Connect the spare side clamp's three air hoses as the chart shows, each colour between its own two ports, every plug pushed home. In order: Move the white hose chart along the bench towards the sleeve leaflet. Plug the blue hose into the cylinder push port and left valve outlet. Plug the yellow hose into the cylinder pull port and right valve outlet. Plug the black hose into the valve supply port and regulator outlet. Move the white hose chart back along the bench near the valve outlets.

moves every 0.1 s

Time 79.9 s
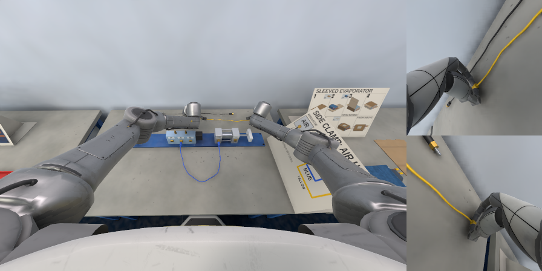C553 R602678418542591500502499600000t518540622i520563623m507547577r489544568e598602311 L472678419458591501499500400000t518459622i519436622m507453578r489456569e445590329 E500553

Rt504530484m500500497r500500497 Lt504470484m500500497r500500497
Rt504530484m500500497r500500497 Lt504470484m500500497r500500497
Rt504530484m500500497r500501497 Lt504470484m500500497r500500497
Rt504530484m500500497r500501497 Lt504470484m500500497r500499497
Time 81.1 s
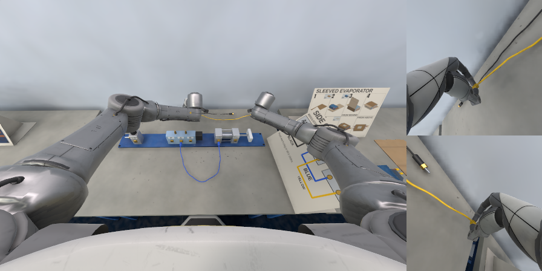C553 R600660418542591500501499600000t518541622i522563623m507549566r489547559e608595310 L475659418458591501499501400000t518459622i519436623m507452567r489453559e436578333 E500553

R492447499t503524488i502478487m500500501 L507447499t503476487i505522487r500500501e497467510
R492446499t504526487i499476484r500500501 L506446499t503473485i505524485e496468507
R492446499t504529484i504473482 L506447499t504470483i506527483m500500501e497471505
R492450499t505530483 L506451499t504470483e500474504
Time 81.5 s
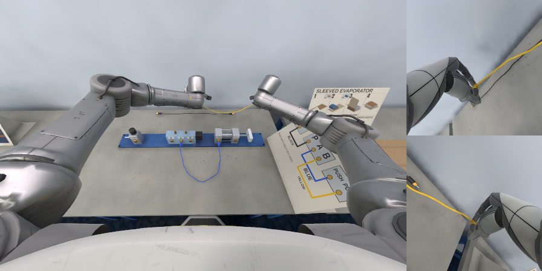C553 R597637418542591500501499600000t518540623i519563623m507549567r489547560e613585311 L478637418458591501498501400000t518459622i519436623m507451567r489453560e432564336 E500553

R492456499t505530482 L505457499t504470483e504477504
R494466499t504530482 L503467499t504470483e503483502
R496477499t504528484i505475484 L502478499t503472485i505525485e504490501
R498488499t504525486i504477486 L500489499t503477488i504520488m500499499r500499499e506496502
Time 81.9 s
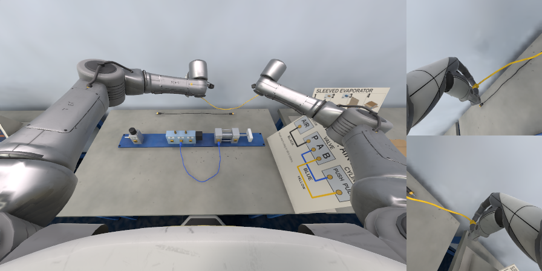C553 R594623418542591500502499600000t518540623i519563623m507549567r489547560e615578313 L480622418458591501499500400000t518459622i519436623m507451568r489453560e431555338 E500553

Rt503520490i503482490m500500499r500501499 Lt502483491i503516492m500499498
R499499499t502515493i502487494 Lt501486493i502512494
Rt502514493r500500499 Lt502486494m500501500
Rm500500501 Lt501486494r500501501
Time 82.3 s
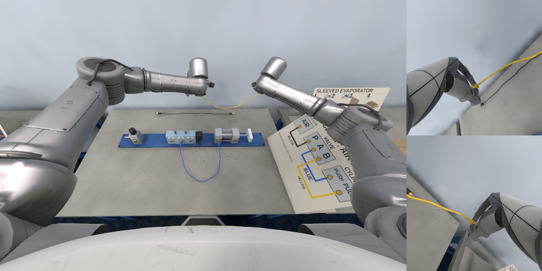C553 R594622418542591500502500600000t518540623i519563623m507549566r489548559e615578313 L480622418458591500499500400000t518459622i519436623m507451566r489453559e431554337 E500553

Lt502486494i502512495 B497495500
Lt502486494m500500501 B490484502
Lt502486494 B482472503
Lt502486493 B478466503
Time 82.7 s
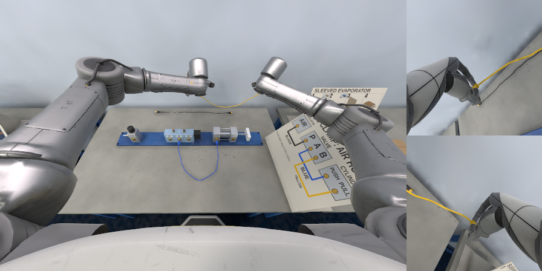C553 R595622417543590499502500600000t518540622i519563623m507549567r489547559e617578311 L481622417458591500499500400000t518459622i519436623m507451567r489453560e433554336 E500553

L506495495t502486493 B479468503
Lt502486493 B486479502
Lt502486494
hold
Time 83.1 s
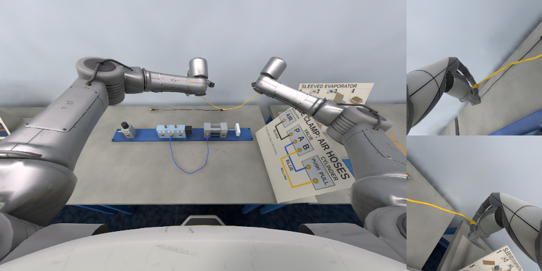C553 R593622419541591500502499600000t518540622i519563623m507549567r489547559e611578316 L479621419457590501499500400000t518459622i519436623m507451567r489453560e428555340 E500553

hold
hold
hold
hold
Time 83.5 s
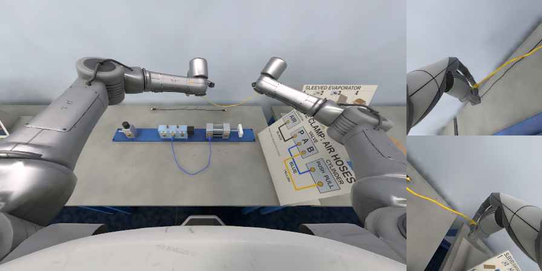C553 R595622417542591500502500600000t518540622i519563623m507549567r489547559e616578313 L480622418458591500499500400000t518459622i519436623m507451567r489453560e432554337 E500553

hold
hold
hold
hold
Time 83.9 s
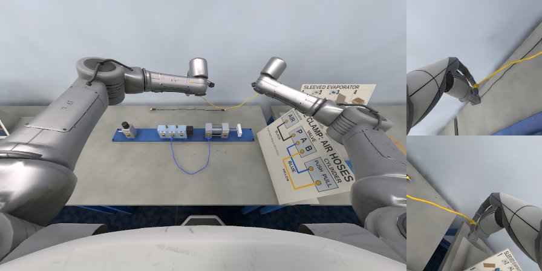C553 R594622418542591500502500600000t518540622i519563623m507549567r489547559e614578313 L480622418458591500499500400000t518459622i519436623m507451567r489453560e432554337 E500553

hold
hold
Rt502515493i502489494r500500501
hold
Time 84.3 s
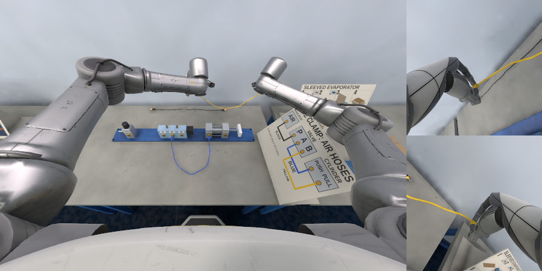C553 R594622418542591500502500600000t518540622i519563623m507549567r489547559e614578313 L480621418458591500499500400000t518459622i519436623m507451567r489453560e431554338 E500553

R497499498 L498500498
R495499493500497500500 L497500493500503500500
R492499485500494500500 L495499485500506500500
R486499475499491500500 L491499476499509500500
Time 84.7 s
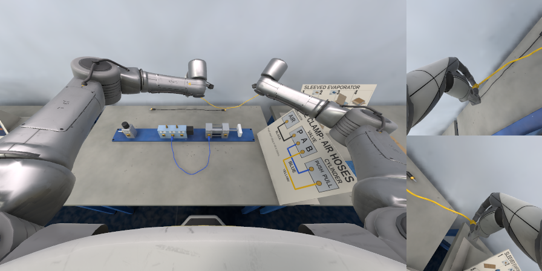C553 R593622415542591501497500600000t518540622i519563623m507549567r489547560e617578311 L479622415458591502494500400000t518459622i519436623m507451567r489453560e427554337 E500553

R480499468498487499500t502516493i502487494 L488500468498513500500t502484493i502514494
R476500463498484499500t503519491i503484492 L485501463498516500500t503481491i503517492e460494490
R475500460498483500500t503522489i504481490 L484501460498517500500t503478489i503519490e461493489
R475501458497483500500t504525487i505478488 L485501458497517500500t504476487i503522487e461494486
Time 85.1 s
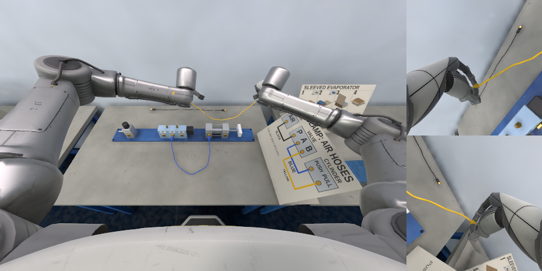C553 R583622401542590509475502597000t518540622i519563623m507549567r489547560e626579303 L474622401459590511472498404000t518458622i522436624m507451567r489453560e410551333 E500553

R475502457497482500500t504528485i505476485 L485501458497517500500t504474485i502525484e462494484
R475501458497482500500t504530483i506474483 L484501459497517501500t505471483i504527482
R474501458497482500500t504530483 L484502459497518501500t505470483
R474501458497482500500t505530483 L484502459497518500500t505470482i506526483
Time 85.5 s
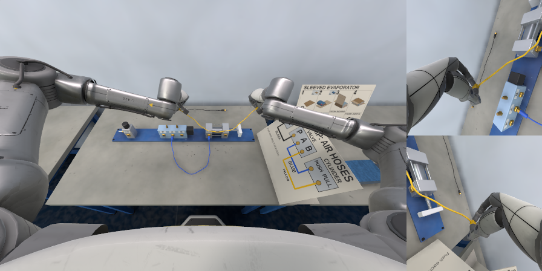C553 R572623383539590518450505587000t518540622i519563623m507549567r489547560e633578295 L468623384461590519448495415000t518459622i519436623m507451567r489453560e393549325 E500553

R475501458497482500500t504530483 L484502458497518500500t505470482
R475501458497482500500t504530483e509493491 L484501459497517500500t505470482e469493477
R475501459497483500500t504530483 L485502459497517501500t505470482e472492477
R475503460497483500500t504530483 L486503462498518501500t505470482e473494476
